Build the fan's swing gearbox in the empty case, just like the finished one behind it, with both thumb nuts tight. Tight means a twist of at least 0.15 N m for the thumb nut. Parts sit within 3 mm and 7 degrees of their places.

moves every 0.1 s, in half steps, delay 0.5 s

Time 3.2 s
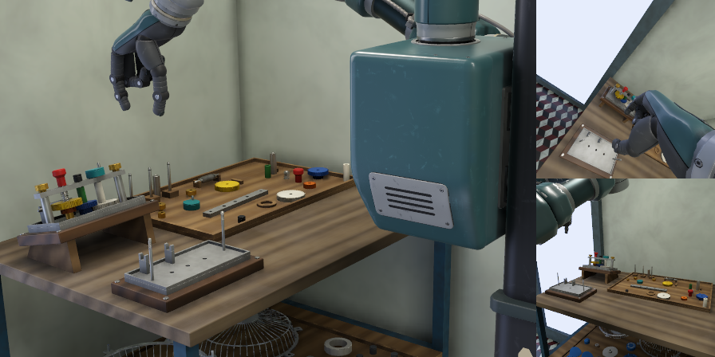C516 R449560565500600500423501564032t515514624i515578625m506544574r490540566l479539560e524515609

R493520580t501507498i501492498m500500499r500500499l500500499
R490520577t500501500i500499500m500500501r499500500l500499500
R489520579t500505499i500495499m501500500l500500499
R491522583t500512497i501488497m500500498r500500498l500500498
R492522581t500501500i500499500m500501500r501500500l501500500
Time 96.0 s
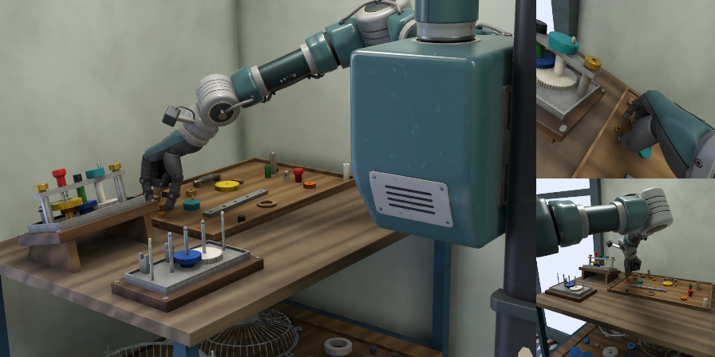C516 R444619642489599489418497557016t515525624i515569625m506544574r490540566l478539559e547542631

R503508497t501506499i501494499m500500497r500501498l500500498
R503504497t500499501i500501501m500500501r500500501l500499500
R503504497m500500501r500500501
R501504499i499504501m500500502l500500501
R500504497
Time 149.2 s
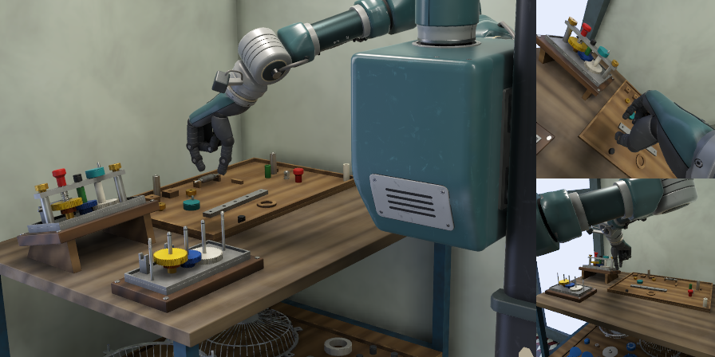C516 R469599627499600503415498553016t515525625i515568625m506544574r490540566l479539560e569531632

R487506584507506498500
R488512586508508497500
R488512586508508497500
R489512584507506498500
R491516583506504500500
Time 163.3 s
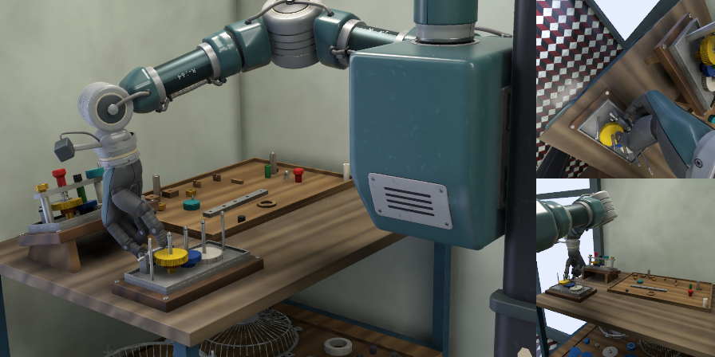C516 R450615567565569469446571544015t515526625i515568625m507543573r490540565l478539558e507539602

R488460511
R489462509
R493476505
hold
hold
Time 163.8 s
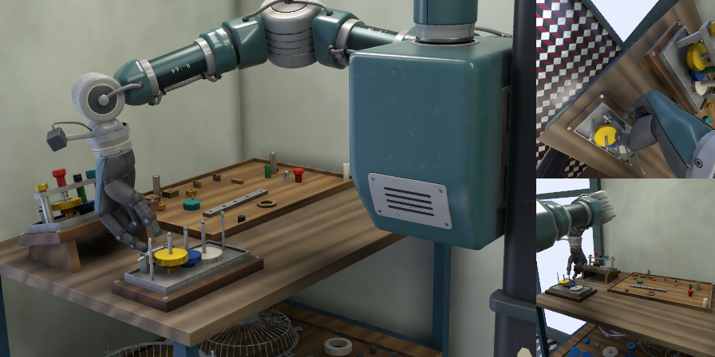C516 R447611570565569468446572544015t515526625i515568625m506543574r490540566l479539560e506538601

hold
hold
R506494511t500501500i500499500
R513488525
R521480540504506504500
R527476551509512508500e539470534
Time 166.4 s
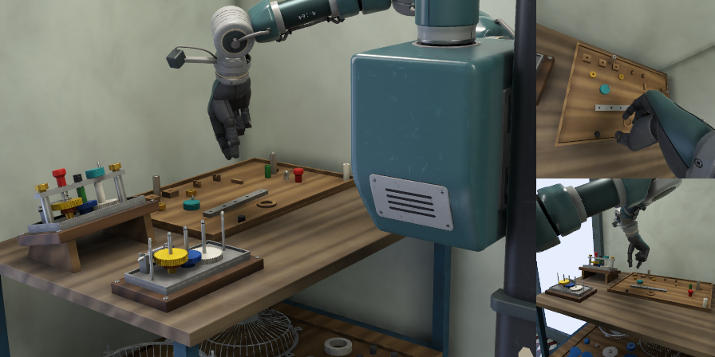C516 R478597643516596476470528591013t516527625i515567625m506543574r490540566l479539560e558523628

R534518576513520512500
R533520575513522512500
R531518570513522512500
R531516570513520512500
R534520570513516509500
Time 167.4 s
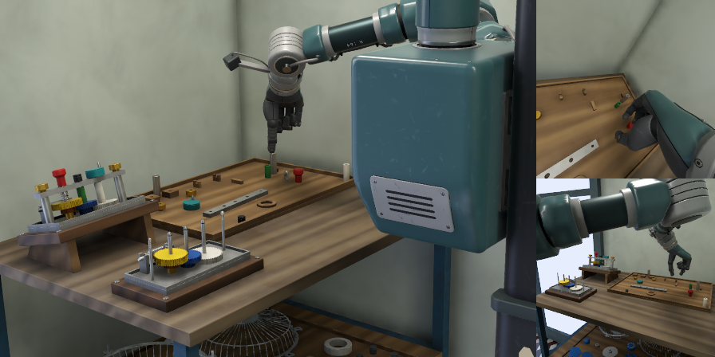C516 R497605685489599499504501600013t516527625i515567625m506543574r490540566l479539560e578536633

R505526507
R503520503
R503510500
hold
R500498497
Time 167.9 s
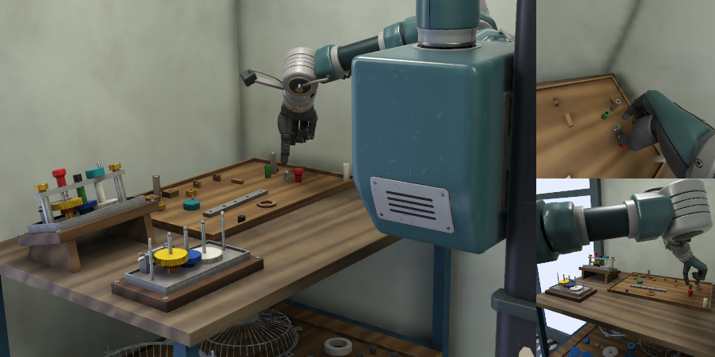C516 R503615699486599503509498600013t516527625i515567625m506543574r490540566l479539560e579543635

hold
hold
hold
R500500497500502500500
R500506497500508500500
R500510497501512501500
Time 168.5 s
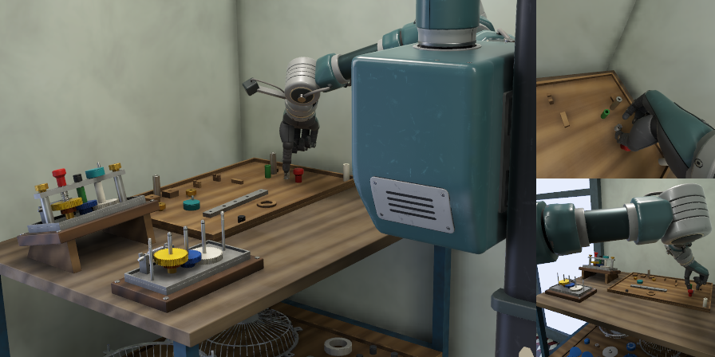C516 R504619700486599503509498600013t516527625i515567625m506543574r490540566l479539560e578545635

R499510499503514500500
R500508497501516499500
R498508496500514500500
R498508496
R500506497
R501504499
R500502497
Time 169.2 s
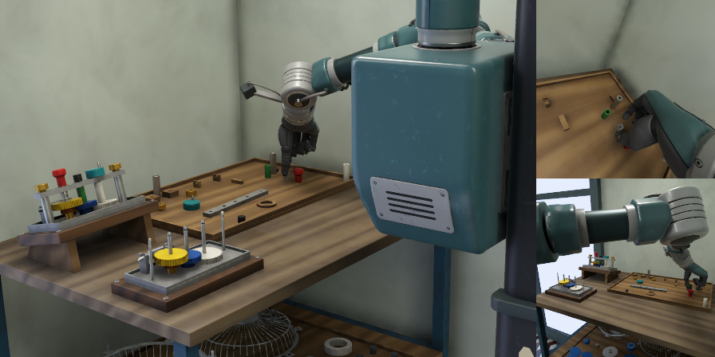C516 R503621700486599505516497599013t516527625i515567625m506543574r490540566l479539560e576546635

R500500497
hold
hold
Rt500505500i500496500
R501500496i500495500
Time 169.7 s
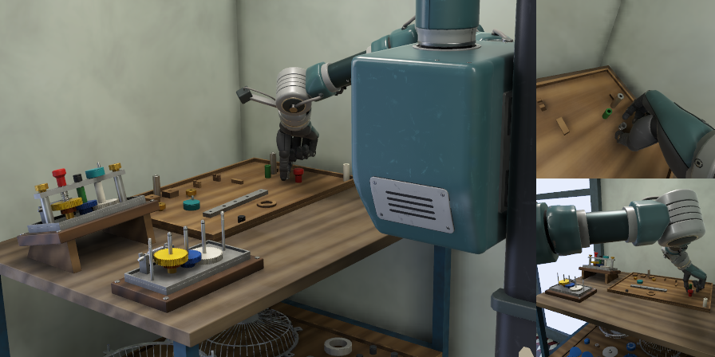C516 R503623700487599506523497597013t516527625i515567625m506543574r490540566l479539560e573547635

Rt500506500i500495500
Rt499505500i500495500
Rt499506500i500495500
Rt499506500i500495500
Rt500506500i501494500
Rt500505498i501495498m500500499l500500499
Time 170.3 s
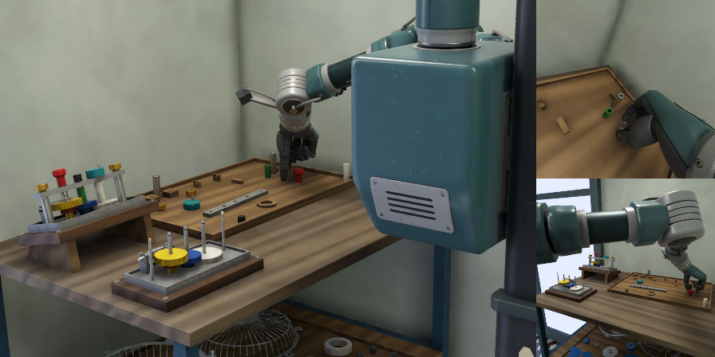C516 R503624700487599506522497597008t516531625i516564626m506543574r490540566l479539560e573547635

Rt500509497i501492497m500500497r500500497l500500497
hold
Rt501511497i501491498m500500497
R500496497500500500500t501505499m500500497r500500497l501501498
Rt501504499m501500497l501501498
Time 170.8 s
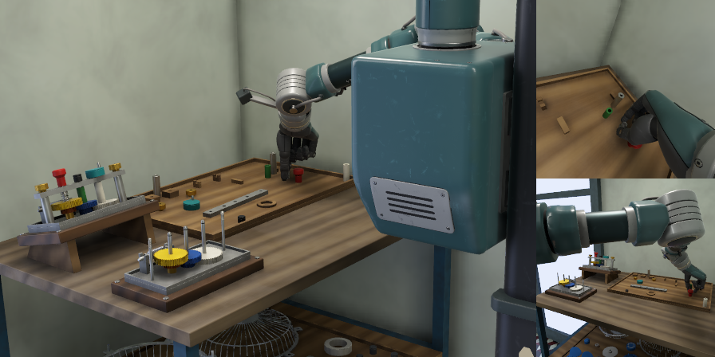C516 R503624700487599506522497597002t515535626i516559627m506543574r490540566l479539560e573547635

Rt500501501i500499501m500500504r500500504l500499503
Rt500502501i500498501l500499504
Rt500499500i500499500
Rt500507498i501493498m500501500r499501500l500501500
R500492497t501510497i502491497m500500497r500500497l500500497
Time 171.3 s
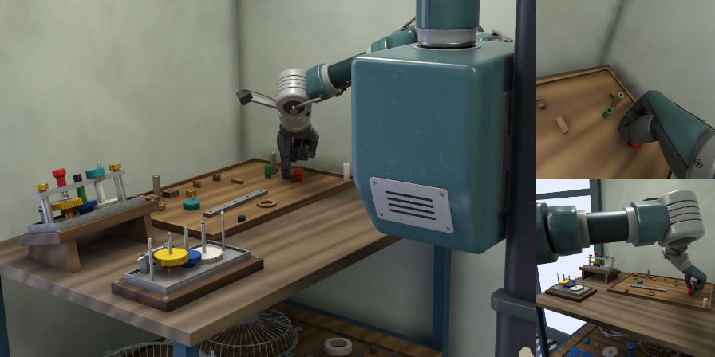C516 R503624700487599505523498597000t515541624i517553625m506544570r490540562l479540556e573547635

R501484499r500500497
R501478499499500492500i501492497m500500497r500500497l501500497
R500474497496500483500m500500497r500500497l501501498
R496476496495500482500t501508497m500500497r500500497l501501498
R494480498496500483500m500500497r500500497l500500498
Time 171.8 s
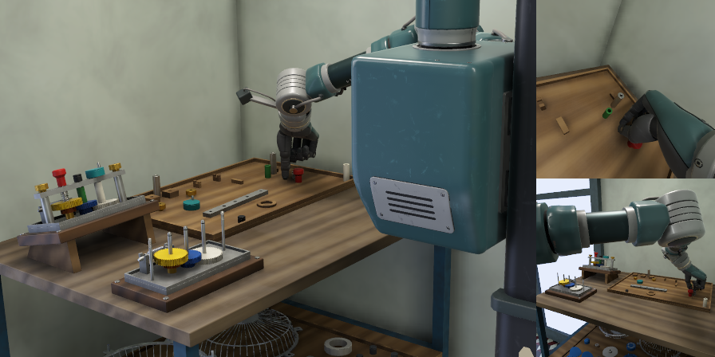C516 R503624700487599505522498597000t515541624i516552626m506544574r490540566l479539559e573547635

R499486499m500500497r500500497l500500498
Rm500500497r500501498
Rm500500497l500501499
R500498497m500501498r499501499l500501499
Rr499501499
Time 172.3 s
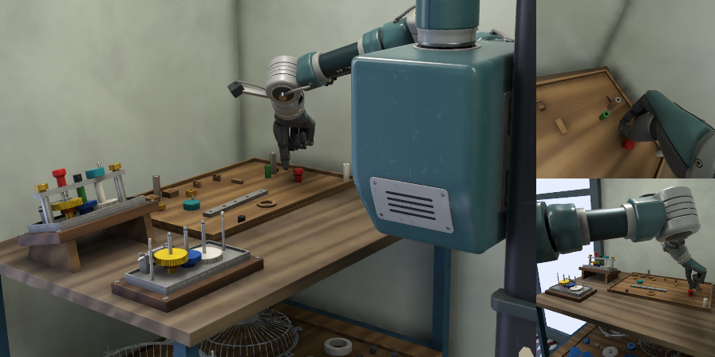C516 R503618700498600503522498597000t515542625i516552626m506544569r490540561l479540555e570545635

hold
Rr500501499
R500498494
hold
hold
hold
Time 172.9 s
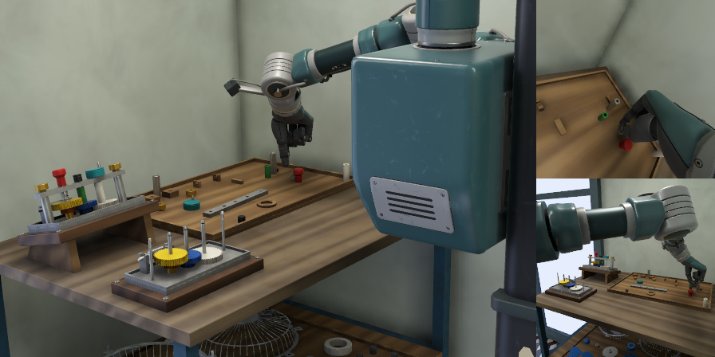C516 R503617700500600502522498597000t515542624i517552626m506545564r490541558l479541552e568544635

Rt501507498i501496499
Rt500494501i499510502m500497511
Rt500476503i500530503m499504535r500500502l500500501
Rt498455501i503544500m499538557l501498502
Rt501460500i505539498m500556550r500500505l501498505
Rt501469496i505522497m501553526r500499503l500499503
Rt501483496i505513497l500500503
R500498497m501515499r500500502l500500502
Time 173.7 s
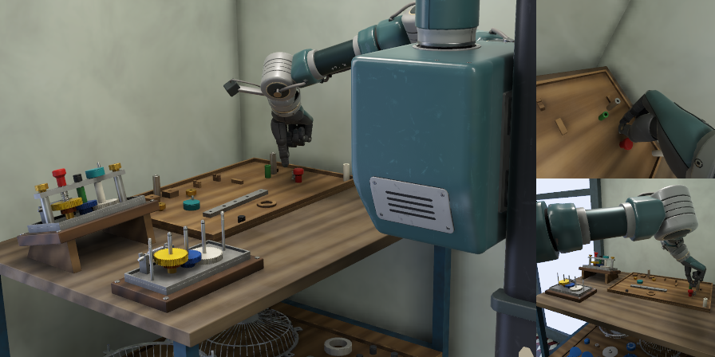C516 R503617700500600502522498598000t515542624i516554626m506544566r490542557l479541552e568544635

Rr500500502
Rl500500502
Rr500500502
hold
hold
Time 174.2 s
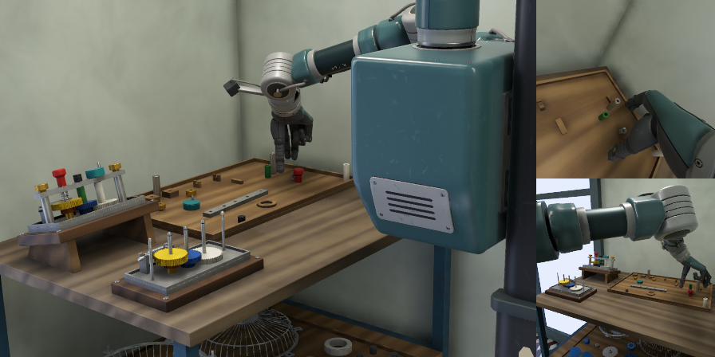C516 R503617700500600502522498598092t515493624i521601626m506598626r490541562l479539557e568544635

R504496496500508500500t500507501i500497501m500497500r500499501
R507494495500516500500t500513501i500492501m500491500r500499501
R507496495501524499500t500516501i500489501m500488500
R507498495500532500500t500513500i500489500m500488500
R508500497500536500500t500513500i500490499m500488500
R510502498500536500500t500514500i500489500m500488500
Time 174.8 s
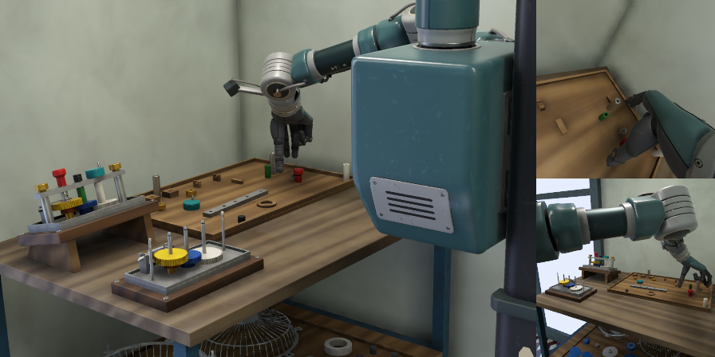C516 R503617700500600502523498597096t515488623i523605624m506606625r490541565l479539559e567544635

R510502498500534500500t500517500i500489500m500488500
R508502497500532500500t500513500i500487500m500488500
R508504494500528500500t500510500i500488500m500488500
R507506495501522499500t500507500i500488500m500488500
R505506497501514499500t500501500i500489500m500489500
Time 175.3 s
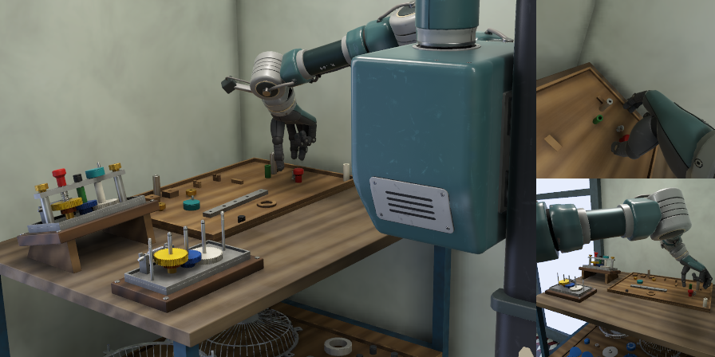C516 R505617700501600502548498588065t515509624i523589625m506589625r490540566l479539559e562545634

R503506497500508500500t500502500i500495500m500495500
Rt501500500i500499500m500499500
Rt501506499i500498499m500499499r500500498l500500499
Rt500500499i500499500m500499500r500500501l500500501
Rt500504499i500497499m500497499r500500499l501500500
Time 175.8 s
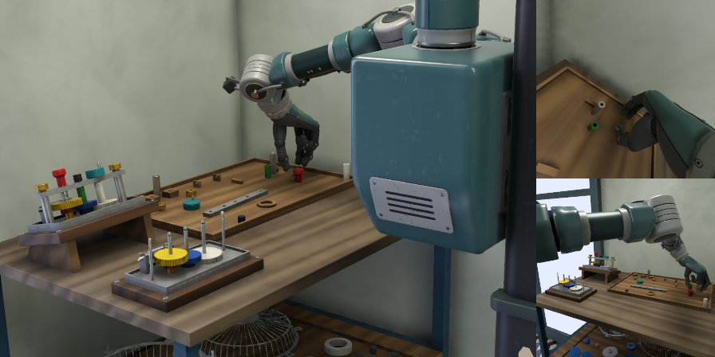C516 R507619700501600502569497573029t515526624i523571626m506571625r490540566l479539559e555547633

Rt499499500i500499500m500499500r500500501l500500501
Rt500502500
R501500496t500505500i500499500m500499500r500500497l500500498
R501504496t501505499m500498499
R501508496t500497501i500501501m500501501r500500501l501500500
R501508496t500495501m500501501r500500502l500500502
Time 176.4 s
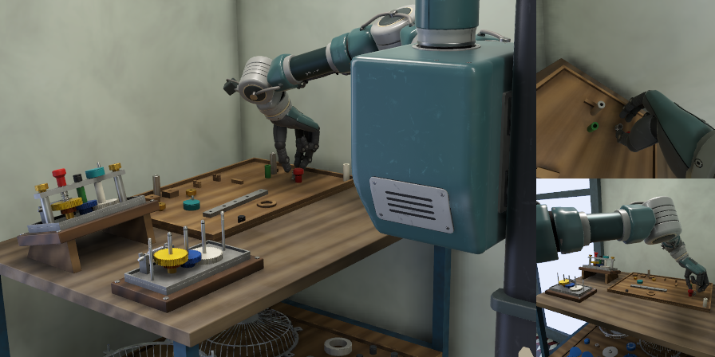C516 R507619700501600502570498571021t515529623i523565625m506565625r490540566l479539559e554548633

R501508496i500501500l500500502
R501510496r500500501
R500508497
R500506497
R501502496
hold
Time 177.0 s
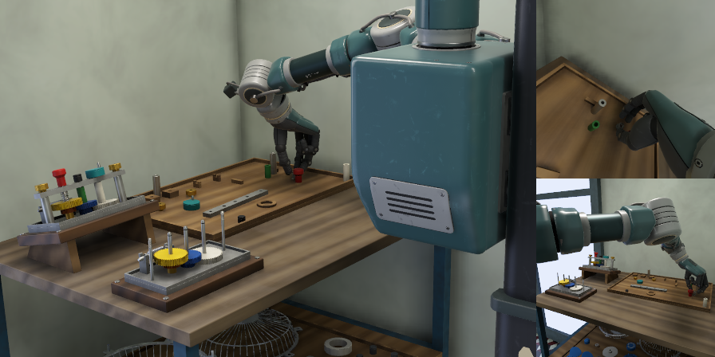C516 R507621700501600502570498571020t515530624i523566626m506565625r490540565l479539559e554549633

R503498497
hold
hold
Rt500501500m500498500
Rt500505500i500496500m500495500
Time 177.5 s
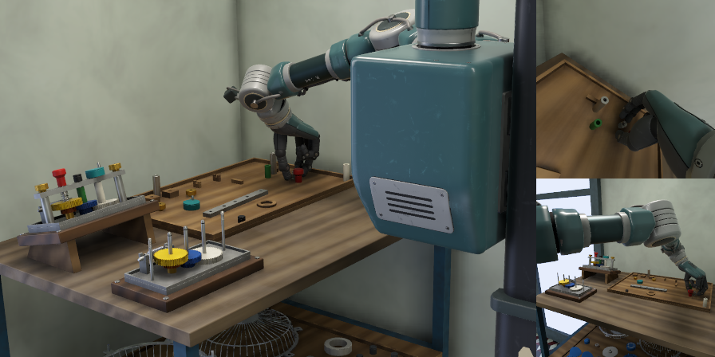C516 R507623699501600502570498571022t515528624i523565625m506565626r490540566l479539560e554550633

Rm500495500
Rt500505500m500494500
Rt500504500i500496500m500494500
Rt500504500i500496500m500494500
Rt500504500i500496500m500494499
Rt499500500i500496500m500494499
Rt500502499i500499500m500498499
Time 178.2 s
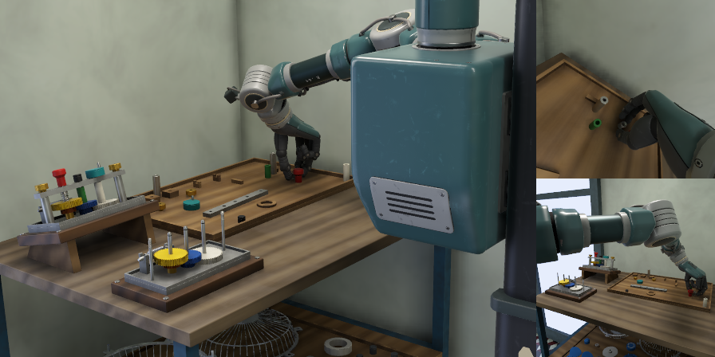C516 R507624699501600502570498571016t515532624i523563625m506561626r490540566l479539560e554550633

Rt500506498m500498499r500500498l500500498
Rm500499499r500500497
Rt500507498i500498499m500498499l500500497
Rm500497499r500500497
hold
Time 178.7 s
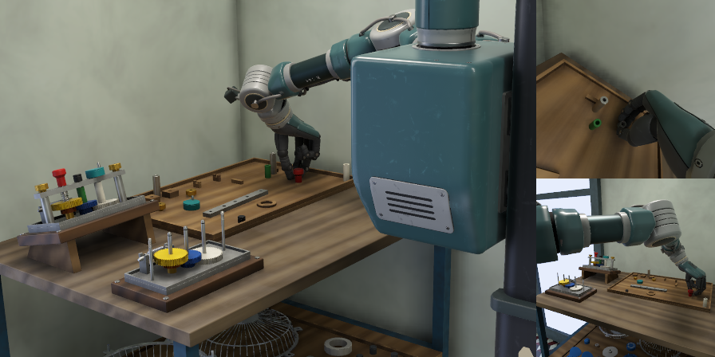C516 R507623699501600502570498571007t515534625i524558625m506555626r490540566l479539560e554550633

Rt500505499r500501498l500501498
hold
hold
hold
R500490497
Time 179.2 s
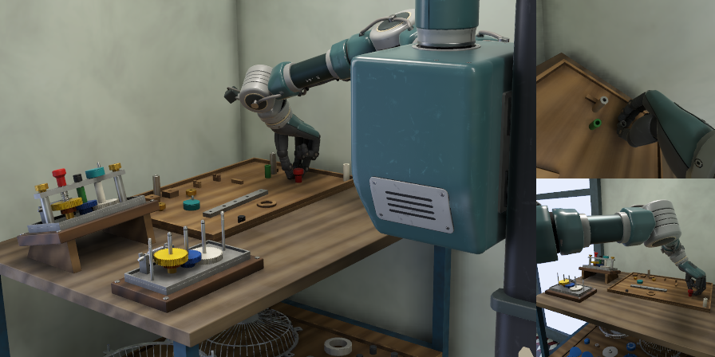C516 R507623699501600502570498571006t516536624i524558625m507555626r490540563l479539557e554550633

R500480497
R500470497
R501462496
R499452489
R496448480
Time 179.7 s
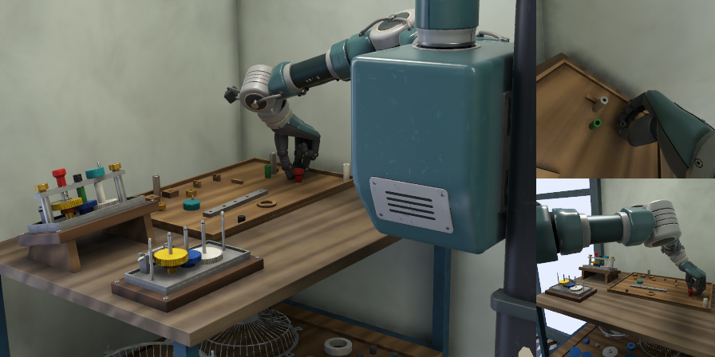C516 R507623699501600502570498571006t516536625i524558625m507555626r490541561l478540555e554550633

R490452459500492500500e516466500
R482464439500484500500
R477478429500476500500
R474488429499472499500
R474490429499470499500
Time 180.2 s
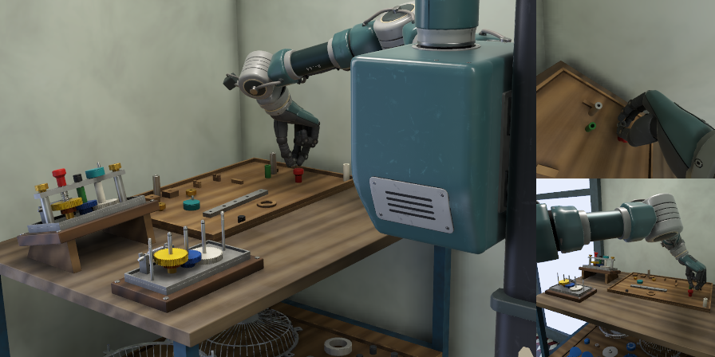C516 R507615699501600502570498571006t516536625i524558625m507555626r490541561l478540555e556546633

R476488428500470500500
R478488425500470500500
R480490426500470500500
R476488428499468499500
R472488429499468499500
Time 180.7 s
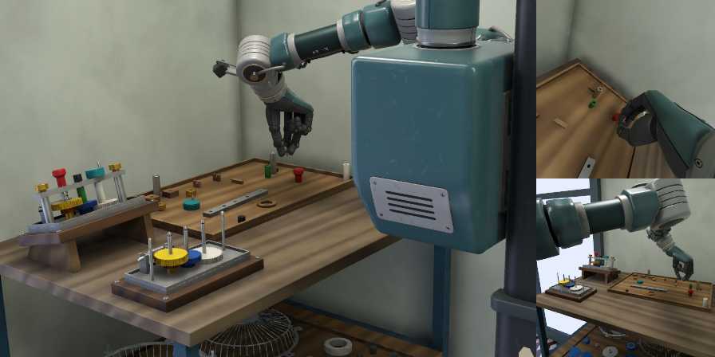C516 R502607684501600502558497582006t516536625i524558625m507555626r490541561l478540555e563538633

R473486428499470501500
R476486428499470501500
R478486425500470500500e497484497
R478486425500470500500
R476486428499470499500
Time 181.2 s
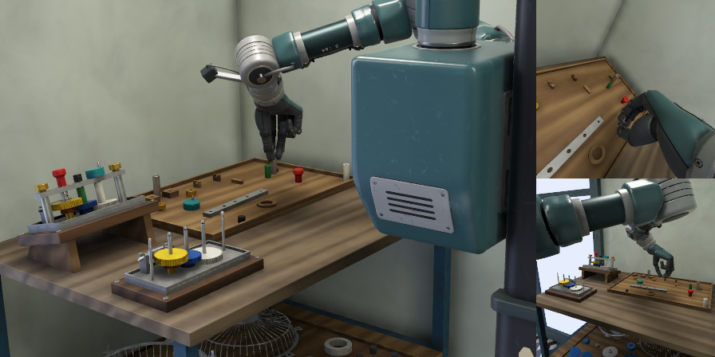C516 R496604665501600503532497595006t516536625i524558625m507555626r490541561l478540555e567535633

R474486429499468499500
R473486428500468500500
R474488426500470500500
R473488425500470500500
R476488425500470500500
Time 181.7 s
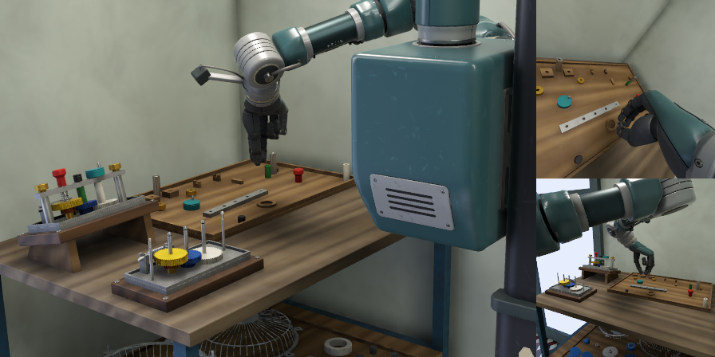C516 R489601646500600503503497600006t516536625i524558625m507555626r490541561l478540555e567531632

R476490425499470501500e478486491
R474492424499470501500
R473496425499468499500m499496498
R474498426499468499500
R474500426500470500500
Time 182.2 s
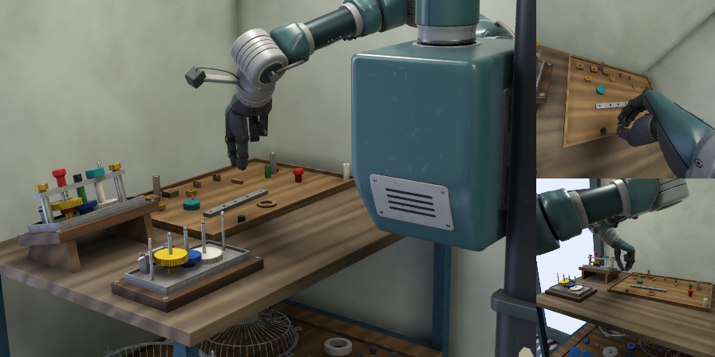C516 R481598626500600503474497597006t516536625i524558625m507555626r490541561l478540555e562528631

R476500425500470500500
R477500426500470500500
R477498426500470500500e467492486
R477500426500470500500
R476500425499470501500
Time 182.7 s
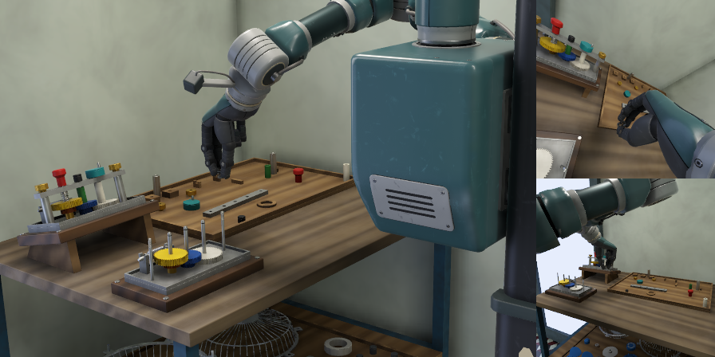C516 R474596607499600502447498585006t516536625i524558625m506554626r490541561l478540555e555525629

R476500425499472501500
R476500425500474500500
R475506432500484500500
R477510439
R479514449e451502470
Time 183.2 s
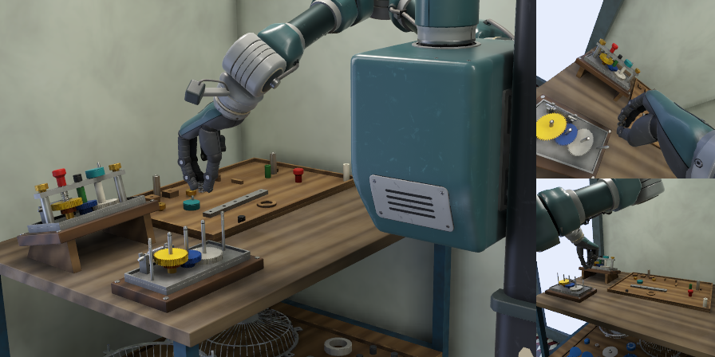C516 R467596587499600502426498567005t516536625i524558625m506554625r490541561l478540555e544524625

R482518457
R487516470
R492510479
R495504488
hold
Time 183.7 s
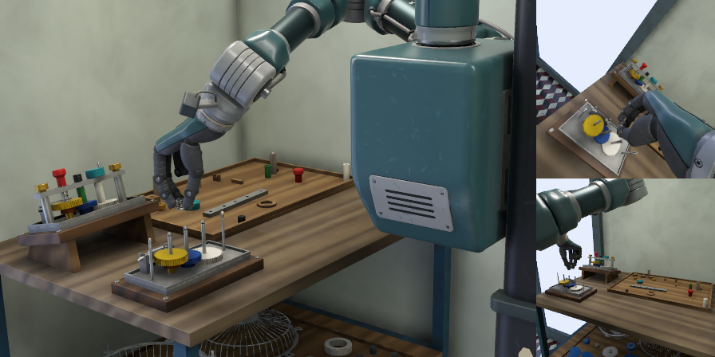C516 R461598569498600502415498552005t516536625i524558625m506554625r490541561l478540555e531524618

hold
hold
hold
hold
R501500499i499497499m500498499
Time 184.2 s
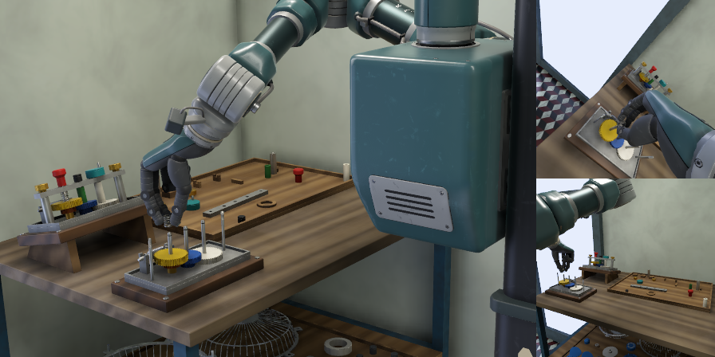C516 R457601562498600502415498553005t516536625i524558625m506554625r490541561l478540555e523525613

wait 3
R503502497
R503504497
R501504499
R501506499
R501508499
R500508497
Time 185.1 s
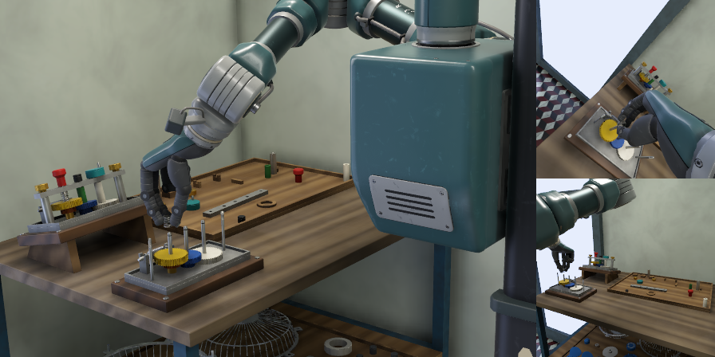C516 R457601562498600502415498553005t516536625i524558625m506554626r490541561l478540555e523525613

R500506497
R500504497
R500504497
R501504499
R501506499
